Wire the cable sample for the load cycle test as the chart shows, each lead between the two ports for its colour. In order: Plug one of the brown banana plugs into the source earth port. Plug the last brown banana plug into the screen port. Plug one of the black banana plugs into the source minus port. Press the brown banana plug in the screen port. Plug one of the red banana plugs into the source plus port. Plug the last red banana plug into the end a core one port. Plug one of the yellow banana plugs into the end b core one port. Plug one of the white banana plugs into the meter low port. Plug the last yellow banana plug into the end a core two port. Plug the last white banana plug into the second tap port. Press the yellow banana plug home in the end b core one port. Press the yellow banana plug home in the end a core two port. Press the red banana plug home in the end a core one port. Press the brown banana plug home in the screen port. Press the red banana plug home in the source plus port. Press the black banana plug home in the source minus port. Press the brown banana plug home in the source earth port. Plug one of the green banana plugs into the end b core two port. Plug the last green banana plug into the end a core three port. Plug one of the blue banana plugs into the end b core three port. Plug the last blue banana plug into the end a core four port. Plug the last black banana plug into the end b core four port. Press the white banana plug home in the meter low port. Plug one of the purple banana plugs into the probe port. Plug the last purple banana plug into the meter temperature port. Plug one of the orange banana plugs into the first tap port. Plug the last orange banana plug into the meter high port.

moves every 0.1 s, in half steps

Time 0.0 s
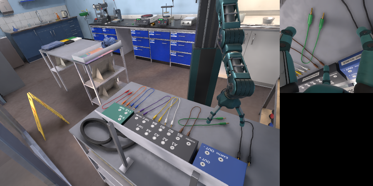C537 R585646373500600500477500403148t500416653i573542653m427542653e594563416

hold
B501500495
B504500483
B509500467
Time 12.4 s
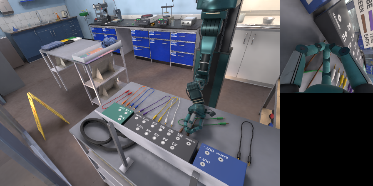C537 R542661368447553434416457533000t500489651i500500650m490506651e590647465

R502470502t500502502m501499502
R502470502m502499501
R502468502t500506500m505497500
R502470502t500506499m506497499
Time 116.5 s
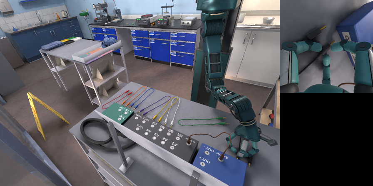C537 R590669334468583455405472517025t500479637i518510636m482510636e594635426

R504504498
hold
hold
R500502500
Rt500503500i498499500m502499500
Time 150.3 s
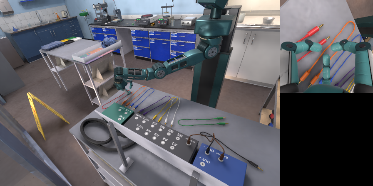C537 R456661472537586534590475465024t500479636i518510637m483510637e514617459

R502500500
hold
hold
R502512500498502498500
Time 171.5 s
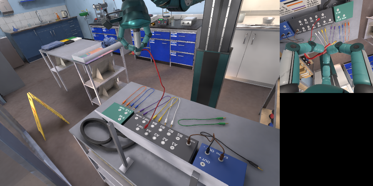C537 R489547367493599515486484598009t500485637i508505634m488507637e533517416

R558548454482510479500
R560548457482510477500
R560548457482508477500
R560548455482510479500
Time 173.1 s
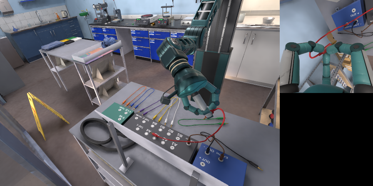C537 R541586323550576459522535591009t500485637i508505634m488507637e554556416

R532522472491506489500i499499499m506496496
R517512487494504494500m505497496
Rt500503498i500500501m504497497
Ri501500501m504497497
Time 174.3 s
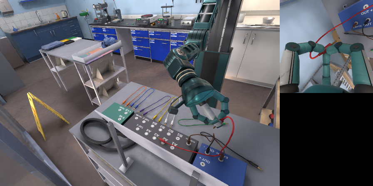C537 R545590320552572454526537589008t500485637i508505634m488507637e557560416

R500544498e500540500
R500554498e500544500
R500552500e500544500
R500544500e500542500
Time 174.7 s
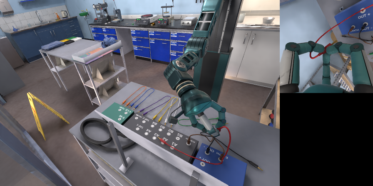C537 R545602319552572454526537589008t500485637i508505634m488507637e557569416

R500540500e500542500
R500538500e500542500
R500542500e500542500
R500542500e500542500
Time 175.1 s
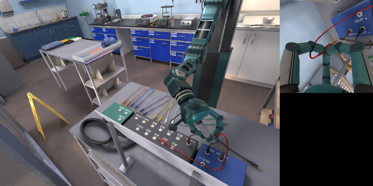C537 R545611319552572454526537589008t500485637i508505634m488507637e557578416

R500542500e500542500
R500540502e500542500
R500538502e500542500
R500536500e500542500
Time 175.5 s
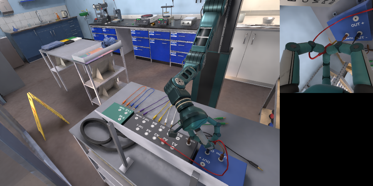C537 R545620319552572454526537589008t500485637i508505634m488507637e557587416

R500532500e500542500
R500518500m504497497e500530500
R500506500m504497497
Rm504497497
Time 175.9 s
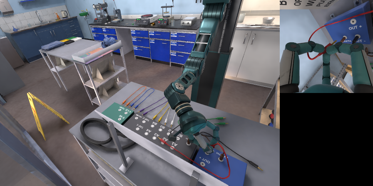C537 R545624319552572454526537589008t500485637i508505634m488507637e557593416

Rm504497497
hold
hold
R500514500500502500500
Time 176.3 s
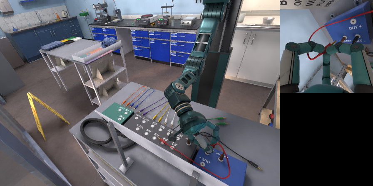C537 R545624319552572454526537589008t500485637i508505634m488507637e557593416

R500526502500506500500
R502540504502512498500
R502550502502516498500
R500556500502516498500
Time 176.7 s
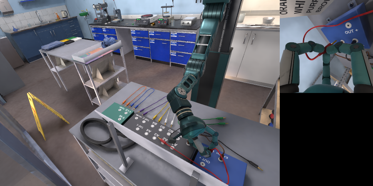C537 R545633320549572450535536587008t500485637i508505634m488507637e559597418

R498556500502516498500t500502499i501501501m503497498
R498556500502514498500
R498554500500512500500m503497497
R498544500500508500500m503497497
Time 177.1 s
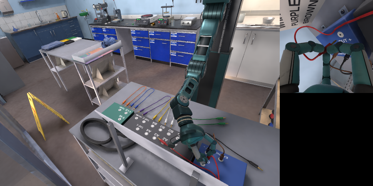C537 R545644320545572447543535584009t500485637i509505635m488507637e561601420

R498530500
R498514498
hold
hold
hold
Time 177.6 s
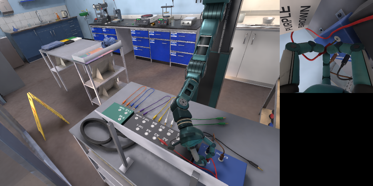C537 R545648319544572447544535583009t500485637i509505635m488507637e561600420

R500502500500498502500
R500506500498496502500
R500506500
R500506500
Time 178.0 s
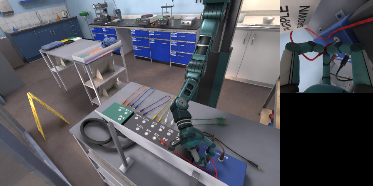C537 R545649319545572447542536583009t500485637i509505635m488507637e561599419

R498504500
R498504502
R496502504504500502500
R493502508506500506500
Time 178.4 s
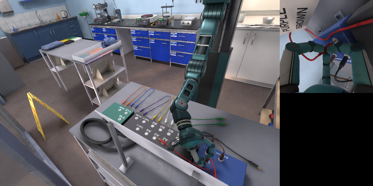C537 R544650320545572447542535584009t500485637i509505635m488507637e561599419

R493500508509500509500
R493502508511500511500
R496502506513498513500
R496502504515498513500
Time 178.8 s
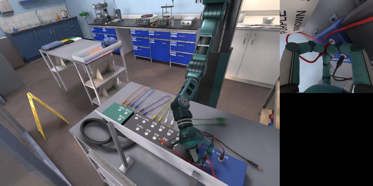C537 R543650322539580453539532586009t500485637i509505635m488507637e561599419

R498500502515498515500
R500498500515498515500
R500498500517498515500m503497498
R500498500515496513500
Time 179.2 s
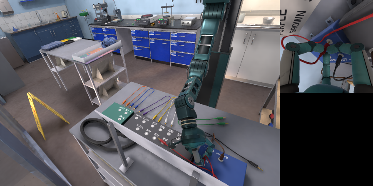C537 R542650322531587462535526590009t500485637i509505635m488507637e563597416

R498500500509498509500
R498500500
hold
hold
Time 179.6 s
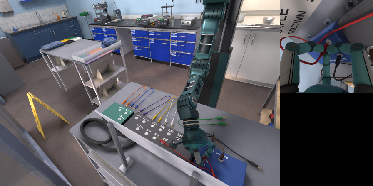C537 R542650322527591468533523592010t500485637i509505635m488507637e563596415

Rt500504497i498499498m505496496
R502502500t500505497m506495496
R500504500i498499498m506495495
R500508500m506495495
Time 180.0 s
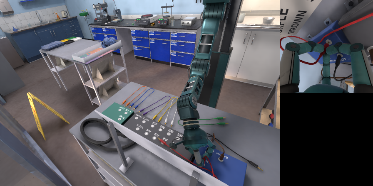C537 R542650322527591468533523592008t500485637i507504633m488507637e563596415

R500510500t500506496i498499499m507495495
R500512500t500507495i497498498m508494494
R500514500t500508495i496498498m510493493
R500512500t500508494i496498497m511493492
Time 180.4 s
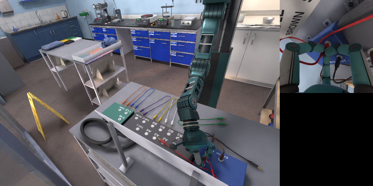C537 R542652322527591467533523592006t500485637i504502631m488507637e563596414

R500512502t500509493i496498497m512492491
R500514502m512492491
R500514502t500509494i498499499m511492491
Rm511492491
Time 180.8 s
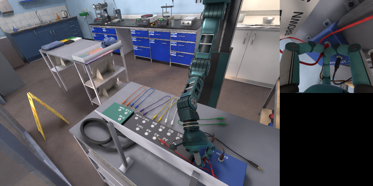C537 R542653322527590467533524591005t500485636i503502630m488507637e563595414

Rm511492491
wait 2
R500514502
Ri499499500m511492492
hold
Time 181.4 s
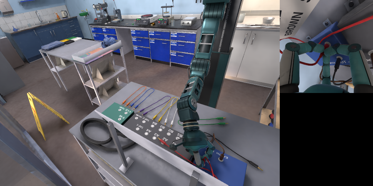C537 R542653322527590467533524591005t500486636i503502630m488507636e563595414

hold
R500510500
R500504500
R500500500
R500496500
Rm511493492
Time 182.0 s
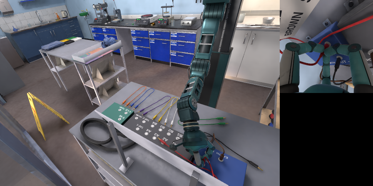C537 R542653322527591468533523592005t500486637i503502631m488507637e563596414

R500496500t500506495i502501502m507494494
Rt500506496m507495495
Rm507495495
Rt500505497i500500499m506496496
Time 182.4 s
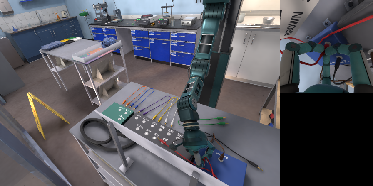C537 R542652322527591468533523592006t500486637i505503632m488507637e563596414

R500498500t500502499m502498499
Rt500499500m499500500
R498484500502498502500t500498500i501501501m499501500
R498466502504496504500t500497500i502501501m498501500
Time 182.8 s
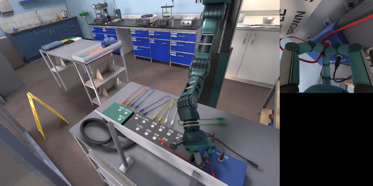C537 R542650322526591469532523592008t500484637i505503632m487508638e563595414

R498458504511492513500t500497500i503502501m498501500
R495462508521486520500t500494499i509505502m495503499
R491462507522484524500t500497499i510506503
R489464509522486524500m497502499
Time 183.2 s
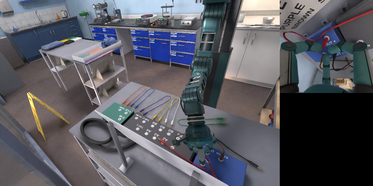C537 R540642324515597483520514597021t500479636i514508634m483510637e564591410

R487466513522486524500i505503502
R483466515524486524500i503502502
R481472517524490524500
R480476519522496524500
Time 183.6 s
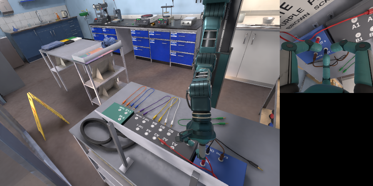C537 R536635328498600501511499599024t500480636i517510636m482510636e565584405

R474480522522502526500
R466480523522508526500
R457482531522510528500
R447482538522508528500
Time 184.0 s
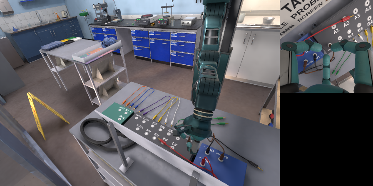C537 R527631334479596518518486597024t500480636i518510636m482510636e567580402

R436484543522508526500
R430484549520508526500
R428488549518506523500
R432492547515506519500
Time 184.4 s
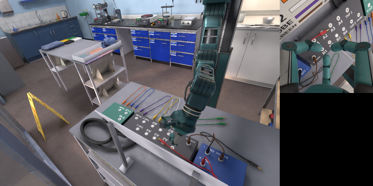C537 R514628344466589531525477594024t500480636i518510636m482510636e564578403

R443492536509504511500
R460496527
R479498514
R494500506
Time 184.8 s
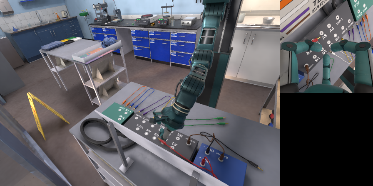C537 R505627350463586535528474592024t500480636i518510636m482510636e561579405

hold
hold
hold
hold
R500508500e500510500
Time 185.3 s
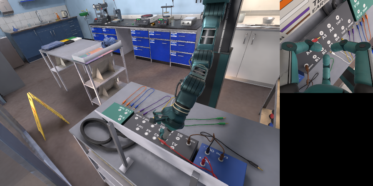C537 R505627350462586535528474592024t500480636i518510636m482510636e561579405

R500524500e500526500
R500540500e500542500
R500550498e500548502
R500556500e502548502
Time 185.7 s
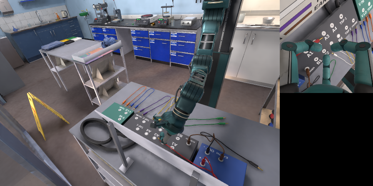C537 R505635350462586535528474592024t500480636i518510636m482510636e561587405

R500552500e502546502
R500546500e500544500
R500542500e500546500
R500540500e500546500
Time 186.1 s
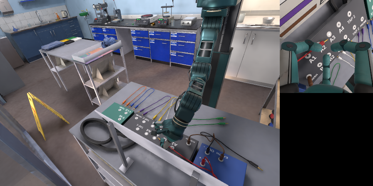C537 R505644350462586535528474592024t500480636i518510636m482510636e561597405

R500530500e500540500
R500514500
hold
hold
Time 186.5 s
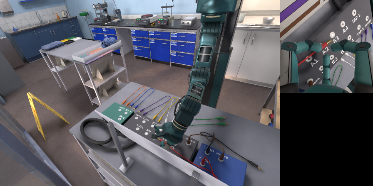C537 R505649350462586535528474592024t500480636i518510636m482510636e561602405

hold
hold
R500508500500502500500
R502514502500506500500
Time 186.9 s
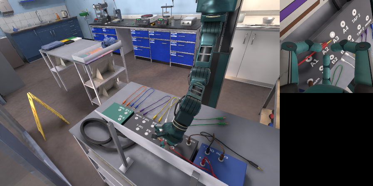C537 R505650350463586536528474592024t500480636i518510636m482510636e561602405

R502516502500508500500
R502516500500506500500
R500514500
R500514500
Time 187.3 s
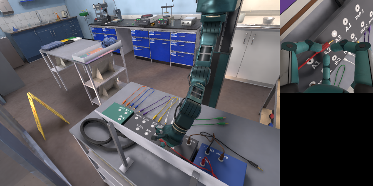C537 R505653350464586537532474591024t500480636i518510636m482510636e561600404

R500516502
R500516500
hold
hold
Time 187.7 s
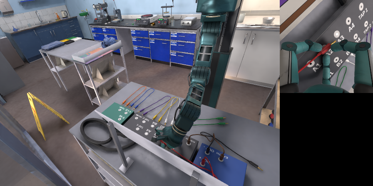C537 R505656350464586537532474591024t500480636i518510636m482510636e561600404

hold
R500502500t500505500i496498500m504498500
R500504500
Rt500505500i496498500m504498500
R498504500t500504500i496497500m504498500
